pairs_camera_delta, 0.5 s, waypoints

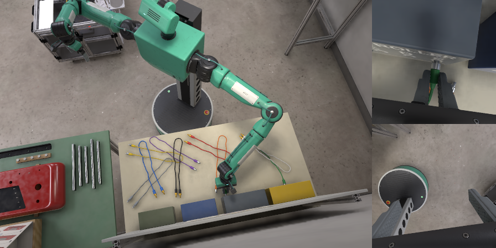R -611 -396 1411, 3 35 94, -84 -49 21, 110. L 229 387 1426, 10 71 70, -98 18 -3, 13. Base. Camera 1546, -3 -35 -94

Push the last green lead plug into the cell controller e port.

R: position x=+1 y=+1 z=+0 rotation rx=+0.1 ry=+0.0 rz=+0.0 | L: position x=+2 y=+10 z=-4 rotation rx=-0.7 ry=+0.0 rz=+0.0 grip=-13
